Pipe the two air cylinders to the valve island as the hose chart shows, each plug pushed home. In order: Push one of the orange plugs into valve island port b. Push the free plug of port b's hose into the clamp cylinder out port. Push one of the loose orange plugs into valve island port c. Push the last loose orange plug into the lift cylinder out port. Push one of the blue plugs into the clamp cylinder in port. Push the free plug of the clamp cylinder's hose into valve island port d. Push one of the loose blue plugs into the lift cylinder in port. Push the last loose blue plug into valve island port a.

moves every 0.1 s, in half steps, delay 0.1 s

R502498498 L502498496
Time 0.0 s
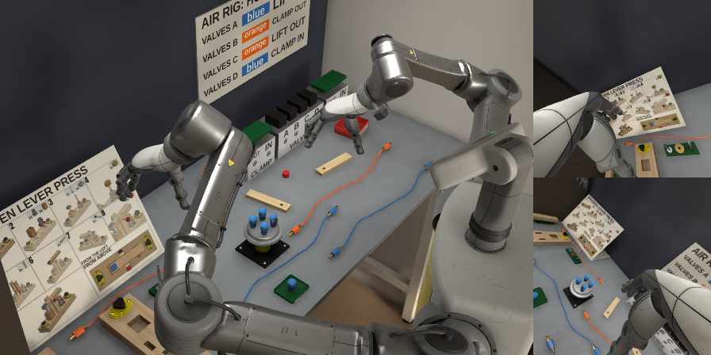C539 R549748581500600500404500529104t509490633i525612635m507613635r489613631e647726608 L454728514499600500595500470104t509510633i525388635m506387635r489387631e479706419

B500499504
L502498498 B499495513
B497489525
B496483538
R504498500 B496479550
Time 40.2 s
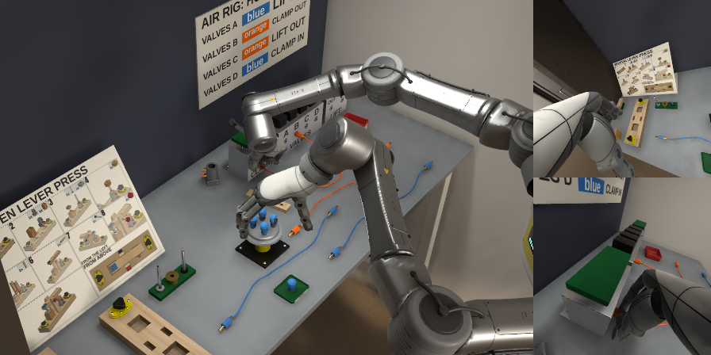C539 R505805633472595512563509577000t518538622i519560624m507549567r489546560e581721616 L512728495500600499600500506104t509510633i525388635m506387635r489387631e570706416

R504498498t503526487
R508498495t503526487
Rt503526487
R508496495t503526487
Rt503526487
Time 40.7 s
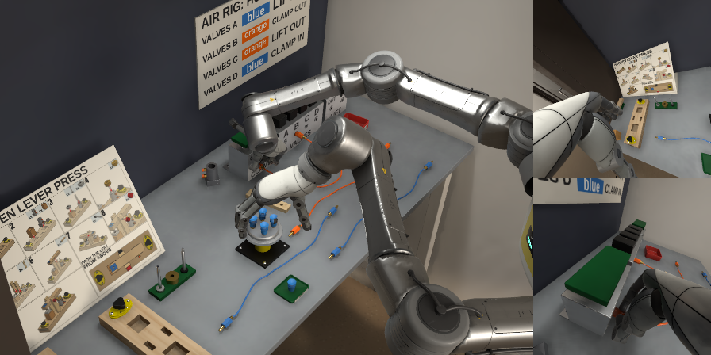C539 R505805633471595512563509577000t518538622i519560624m507548567r489546560e582720617 L512728495500600499600500506104t509510633i525388635m506387635r489387631e570706416

Rt503526487
Rt503526487
Rt501514495i503487493
R504498498t500501500i500499500
Rt500499500i499500500
Ri499501500
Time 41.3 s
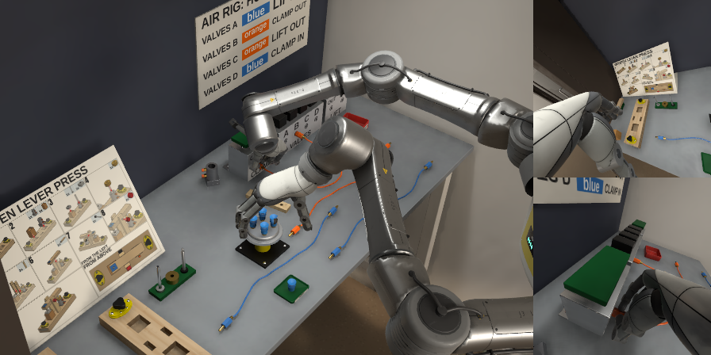C539 R506805633472595512563509577001t517537623i519561624m507549567r489546560e582720616 L512728495500600499600500506104t509510633i525388635m506387635r489387631e570706416

Rt500499500i500501500
R504498498t500499500i500502500
R513490491t499495500i499506500m500500501r500500501
R526476481t499490499i498512499m500499506r500498505
R533454474500498500500t498488499i498513499m500498508r501497507
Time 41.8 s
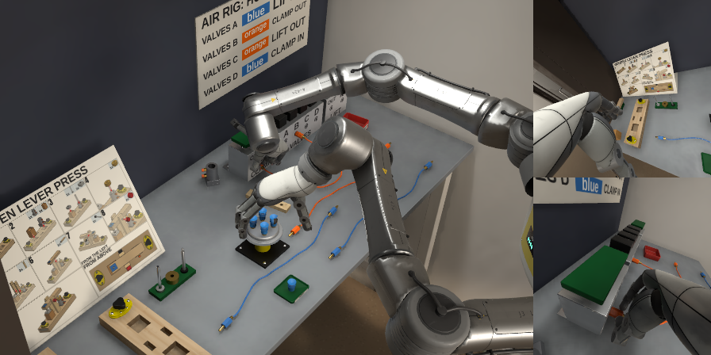C539 R508803631472595512563509577009t517532622i518567624m507548569r489546562e583718618 L512728495500600499600500506104t509510633i525388635m506387635r489387631e570706416

R539430466500494500500t498489500i498512500m500498508r501497507
R537432456502482500500t499491500i499509500m499500506r500499506e522448518
R533456448502462500500t499496500m499501505r500500504
R526480445504450498500
R524492445504446498500m500500502
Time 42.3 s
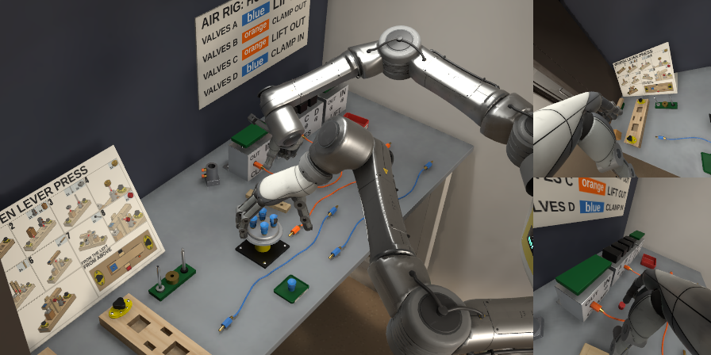C539 R516791619469595507542507591027t515520622i517581623m506547580r489543571e591706625 L512728495500600499600500506104t509510633i525388635m506387635r489387631e570706416

R522494447502444500500
R524494447502444500500
R524494447502446500500
R522494447502444500500
R522496447504444500500
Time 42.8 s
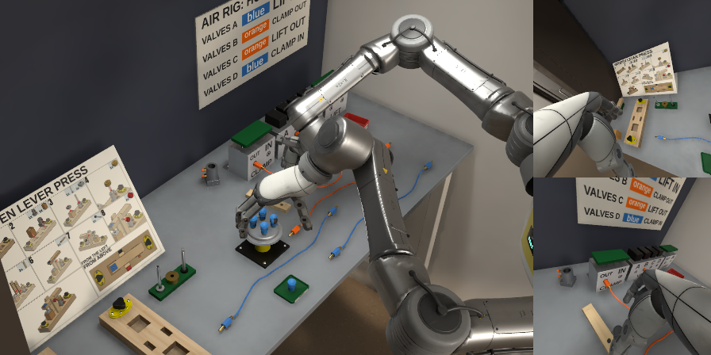C539 R522790604470595493491504599027t515521622i517581623m506547580r489543571e599702630 L512728495500600499600500506104t509510633i525388635m506387635r489387631e570706416

R522496447504446500500
R522496447502446500500
R522494445502444500500
R522504445502444500500e515492508
R522520445502446500500
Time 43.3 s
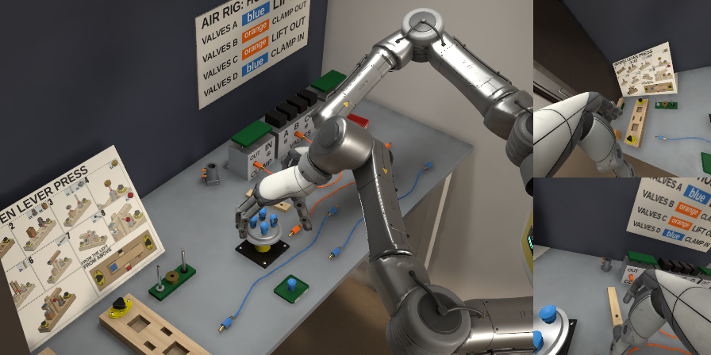C539 R527790589477596482442501582027t515521622i517581623m506547580r489543571e605699634 L512728495500600499600500506104t509510633i525388635m506387635r489387631e570706416

R519544454500456502500
R516566464500468502500
R513572474500480500500
R508560481500488500500
R505536489498494500500
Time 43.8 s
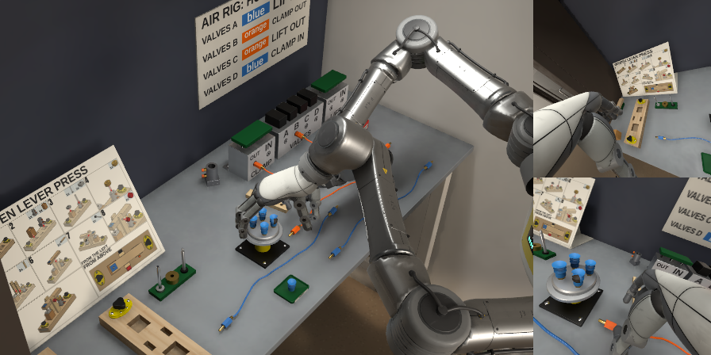C539 R530806580482596478422500563027t515521622i517581623m506547580r489543571e601706633 L512728495500600499600500506104t509510633i525388635m506387635r489387631e570706416

R505514493
hold
hold
hold
hold
R502498500
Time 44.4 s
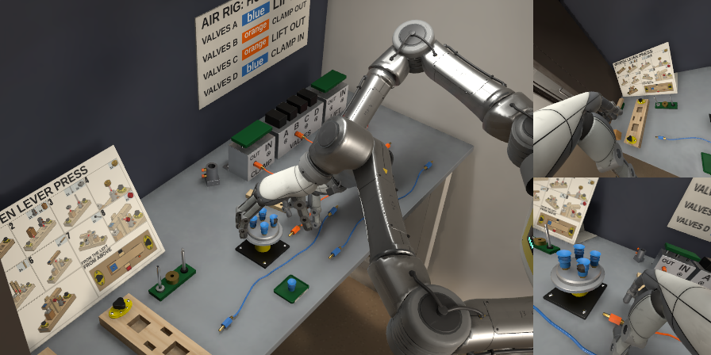C539 R530808580482596477422501562027t515521622i517581623m506547580r489543571e601708633 L512728495500600499600500506104t509510633i525388635m506387635r489387631e570706416

hold
hold
R502498500
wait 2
R502506500t500501500i500499500
R500516500t501504500i501496500
R500524500
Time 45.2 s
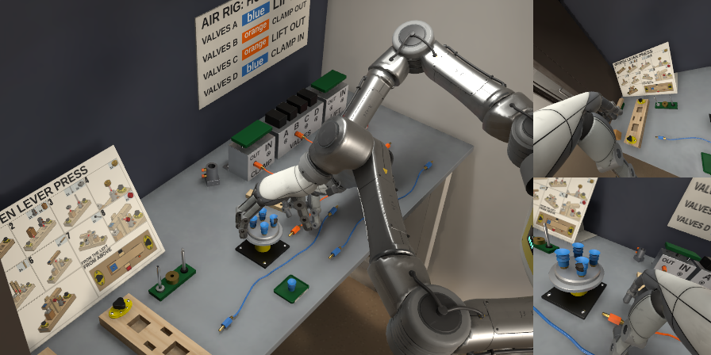C539 R530810580482596477422501562024t515523622i517579623m506547580r489543571e600709632 L512728495500600499600500506104t509510633i525388635m506387635r489387631e570706416

R500526500t500504500i500496500
R502524500t501504500i500496500e483516488
R504520500i500496500
R502510498t501504500i501496500
Rt501504500i501496500
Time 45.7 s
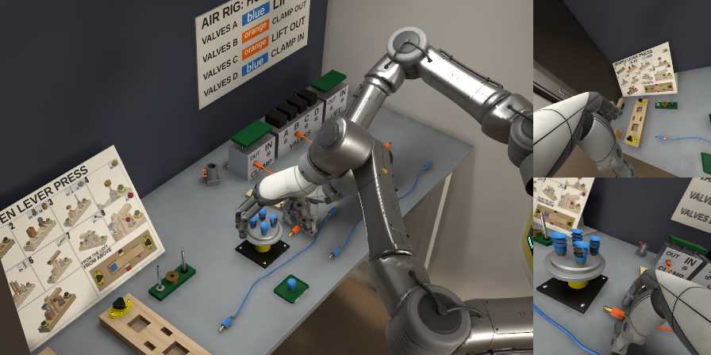C539 R530816580482596477422501562017t516528622i518574623m506547580r489543571e598712631 L512728495500600499600500506104t509510633i525388635m506387635r489387631e570706416

R502498498i500496501
Rt501504501i500496501
Rt500504500i500495500
Rt501504501i501494500
Rt501505500i501494500
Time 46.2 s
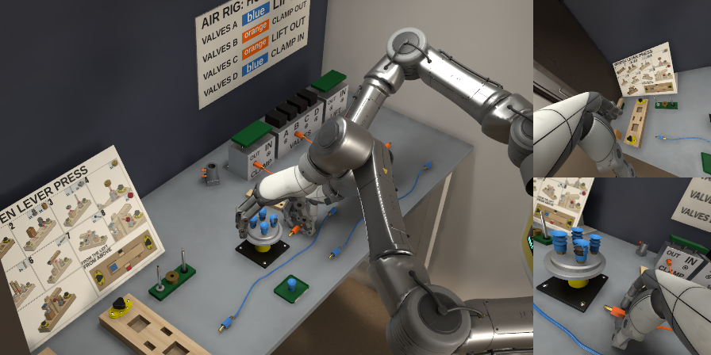C539 R530816580482596477422501562007t517533622i518567624m507547580r489543571e598712631 L512728495500600499600500506104t509510633i525388635m506387635r489387631e570706416

Rt501505500i501495500
Rt501505500i500495500
R502494498t500501500i500498499
R502476498t501510496i502489494m500500498r500500499
R504450498502504500500t502519492i504480488m500500496r500500497
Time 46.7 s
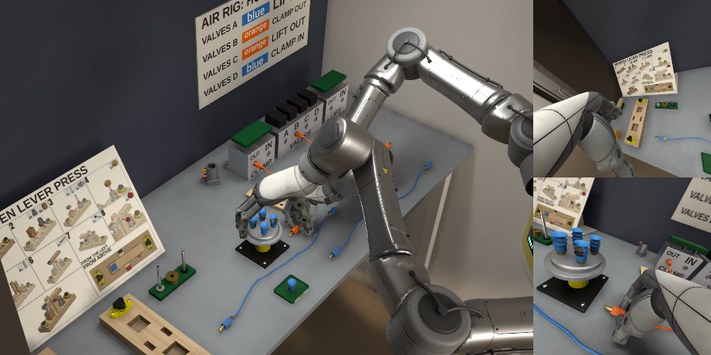C539 R530813580482596477422501562001t518538622i519563623m507547579r489543570e598711631 L512728495500600499600500506104t509510633i525388635m506387635r489387631e570706416

R504422500500522500500t502523489i504477486
R504404502500538500500t502524489i504478486m500500497r500500497
R509404511500548498500t502524489i504478486m500500497r500500497
R513418529500554498500t502524490m500500497r500500497e504464496
R521454560498550498500t502524489m500500497r500500497e519476508
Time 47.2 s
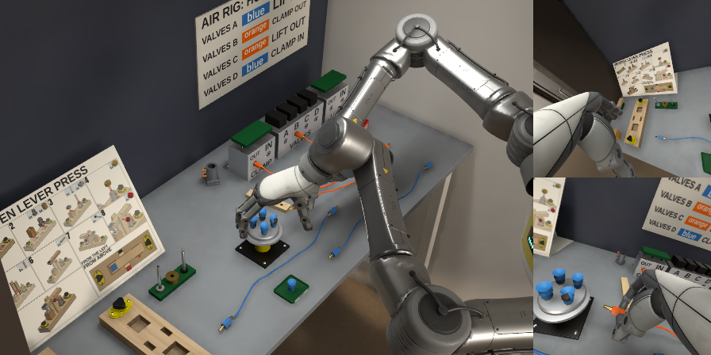C539 R531792584475596484447501585000t518539621i520562623m507547574r489543566e601701632 L512728495500600499600500506104t509510633i525388635m506387635r489387631e570706416

R530486589500546498500t502524489i504477485m500500497r500501497
R536502607500544498500t502524489m500500497r500501497
R536506607500542500500t502524489m500500497r500501497
R535504603500542500500t502524489m500501497r500501498
R537502601500542500500t502524489
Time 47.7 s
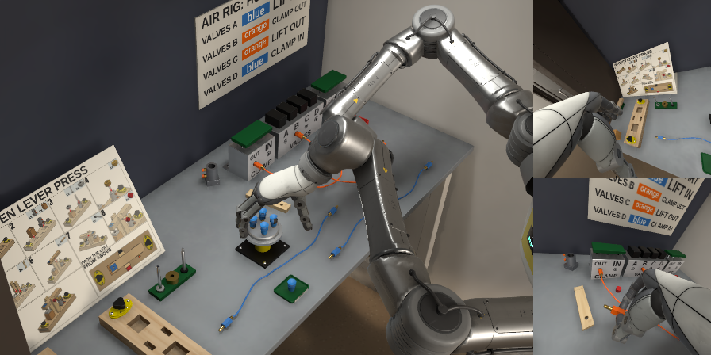C539 R540792611471595493485503599000t518539621i520562623m507547569r489545561e614700639 L512728495500600499600500506104t509510633i525388635m506387635r489387631e570706416

R537502601500542498500t502524489r500502499
R535504605500542498500t502524489m500501499
R533504605500542500500t502524489
R531502603500542500500t502524489
R533502603500542500500t502524489e519496506
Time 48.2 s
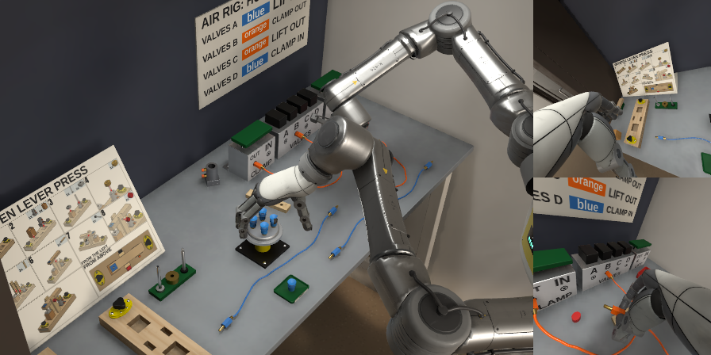C539 R549793640471596503524504597000t518539621i519562623m507549568r489547560e625700643 L512728495500600499600500506104t509510633i525388635m506387635r489387631e570706416

R533502601500540500500t502524489
R531504599500540502500t502524489
R526512596500540500500t502524489
R510526575500532500500t502524489
R492540553500522500500t502524489
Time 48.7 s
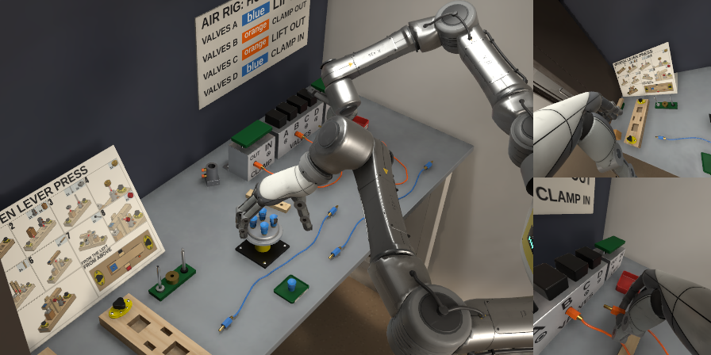C539 R556797666473596512557506582000t518539621i519562623m507549568r489547560e627701644 L512728495500600499600500506104t509510633i525388635m506387635r489387631e570706416

R483542532502514500500t502524489
R482534518502508502500t502524489
R490518505t502524489
Rt502524489
R504496498500500500500t502524489
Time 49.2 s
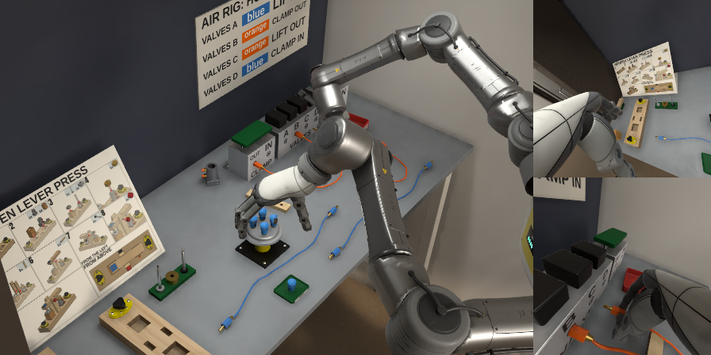C539 R552805672474595514563506578000t518539621i519562623m507549568r489547560e620706643 L512728495500600499600500506104t509510633i525388635m506387635r489387631e570706416

Rt502524489i504477486
Rt502524489
R500498500t502524489
R494500505502502502500t502524489
R487504509t502524489
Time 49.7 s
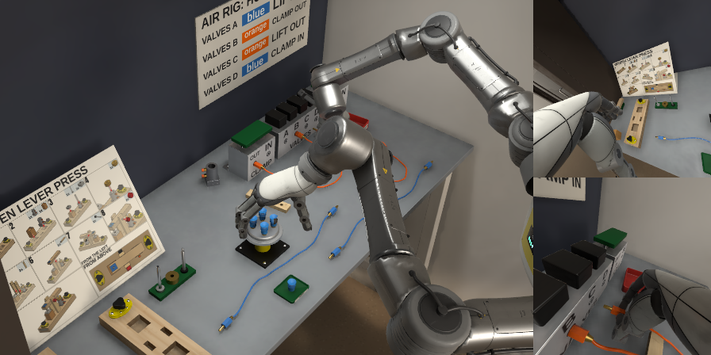C539 R552805672474595515563505577000t518539621i520562623m507549568r489547560e619707643 L512728495500600499600500506104t509510633i525388635m506387635r489387631e570706416

R483502512t502524489
R483498512t502524489
R487496509t502524489
R491498507t502524489
R493498507t502524489
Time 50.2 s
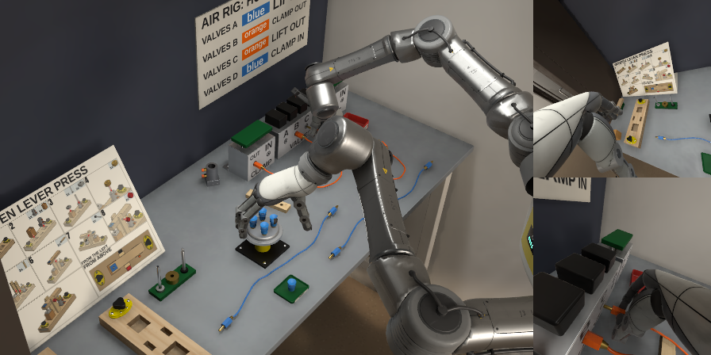C539 R547806676474595515564505577000t518539621i520562623m507549568r489547560e616709641 L512728495500600499600500506104t509510633i525388635m506387635r489387631e570706416

R493496507t502524489
Rt502524489
Rt502524489
Rt502524489
Rt502524489
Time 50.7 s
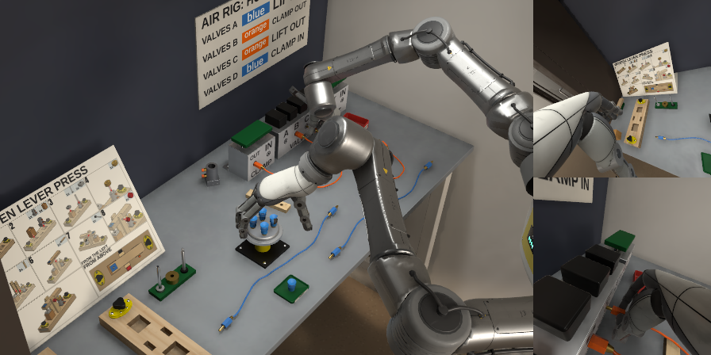C539 R546806677474595515564505577000t518539621i520562623m507549568r489547560e615709641 L512728495500600499600500506104t509510633i525388635m506387635r489387631e570706416

Rt503524489
R500496500t502524489
R496496502t503525489
R492496505t503525488i504477485
R491498507t503525488
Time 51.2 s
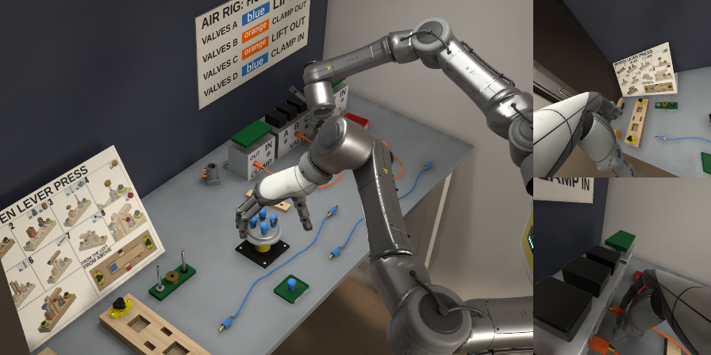C539 R545806677474595515564505577000t518539621i520562623m507549568r489547560e614710641 L512728495500600499600500506104t509510633i525388635m506387635r489387631e570706416

R489498507t503525488
R487496509t503525488
R487498511t503525488
R489498511t503525489
R491498509t503525489i505476485
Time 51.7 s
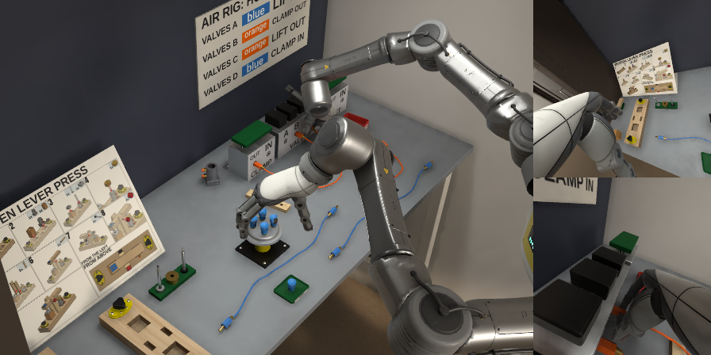C539 R544806679474595515564505577000t518539621i519561623m507549568r489547560e613711640 L512728495500600499600500506104t509510633i525388635m506387635r489387631e570706416

R489498511t503525489
R489498511t503525489
Rt503525489
Rt503525489
Rt503525489
Rt503525489
R491498509t503525489
R500498502t503525489i505477485
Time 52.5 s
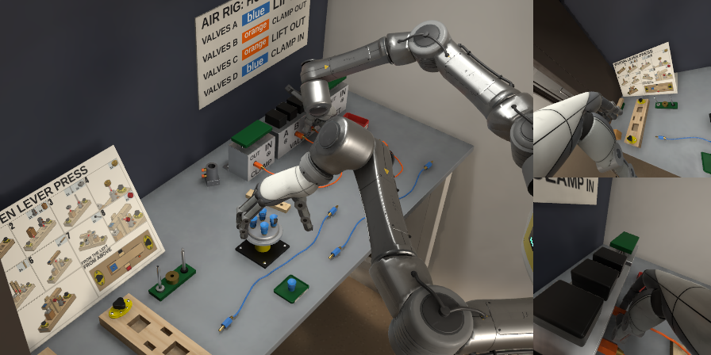C539 R544806679474595515563505577000t518538621i519561623m507549568r489547560e612711640 L513728494500600500600500506104t509510633i525388635m506387635r489387631e570706416

R508498495t503525489
R508498495t503525489
Rt503525489
Rt503525489
Rt503525489
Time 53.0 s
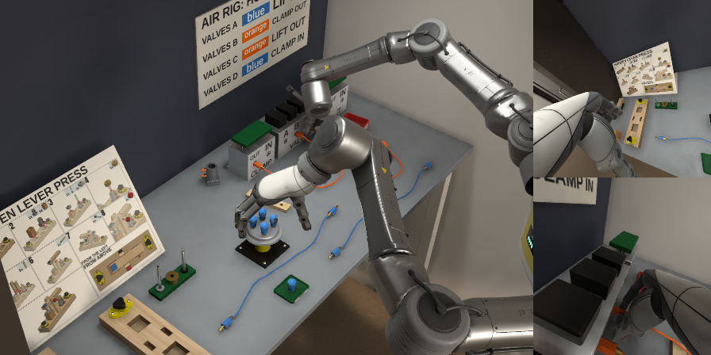C539 R544806678474595515564505577000t518539621i519561623m507549568r489547560e614710641 L512728495500600499600500506104t509510633i525388635m506387635r489387631e570706416

Rt502519492i504482489
Rt500507498i501493497
Rt500499500i501500500
Ri500501500
hold
